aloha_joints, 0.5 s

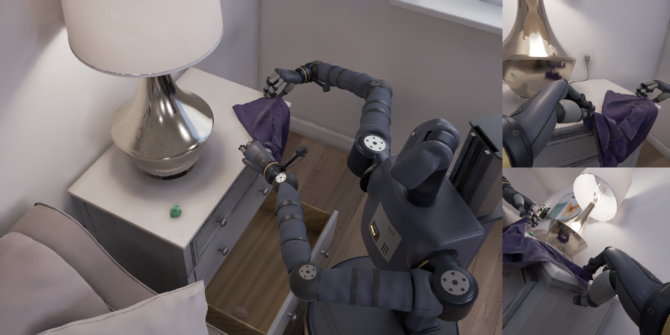R joints 100 125 -116 58 12 84 71, 206 -714 746, 82 22 -53, 51 14 85, 38, tips 13 3 125, 21 54 126, 4 59 126, -10 40 66, -21 39 59. L joints 84 -21 -92 81 20 -27 108, 334 -433 797, -24 -76 -61, -66 58 -47, 0, tips 13 -42 125, 25 -47 125, 6 -52 128, -12 -74 122, -22 -42 51. Torso joints 392. Camera 692 661 2007, -19 -63 -75, -96 28 1
[1.467, -0.369, -1.601, 1.417, 0.350, -0.471, 1.887, 0.00, 0.013, -0.042, 0.125, 0.025, -0.047, 0.125, 0.006, -0.052, 0.128, -0.012, -0.074, 0.122, -0.022, -0.042, 0.051, 1.739, 2.183, -2.016, 1.009, 0.210, 1.461, 1.246, 0.40, 0.013, 0.003, 0.125, 0.021, 0.054, 0.126, 0.004, 0.059, 0.126, -0.010, 0.040, 0.066, -0.021, 0.039, 0.059, 0.392]

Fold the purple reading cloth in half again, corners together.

[1.467, -0.370, -1.602, 1.414, 0.351, -0.469, 1.887, 0.00, 0.020, -0.080, 0.106, 0.018, -0.031, 0.116, 0.004, -0.030, 0.114, -0.012, -0.074, 0.122, -0.021, -0.041, 0.051, 1.759, 2.175, -2.044, 0.994, 0.210, 1.467, 1.234, 0.40, 0.013, 0.003, 0.125, 0.021, 0.054, 0.126, 0.005, 0.058, 0.126, -0.010, 0.041, 0.066, -0.021, 0.039, 0.059, 0.392]
